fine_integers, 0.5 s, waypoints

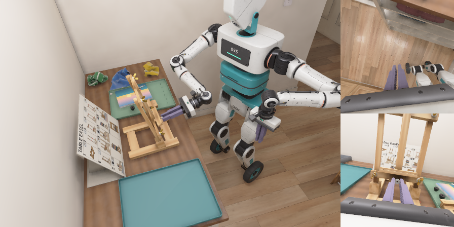R 610 -53 128, 92 -31 -22, -32 -95 0, 17. L 331 366 109, 0 0 -100, 5 -100 0, 6. Base. Camera 1069 767 1042, -38 -62 -69, -80 59 -9
60985,-5252,12829,22793,-3703,18182,1667,33093,36579,10903,-31398,-863,-3,609,0,0,0

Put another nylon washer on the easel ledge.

61560,-5431,12842,22794,-3702,18182,1263,33094,36581,10902,-31398,-863,-2,804,21,0,0
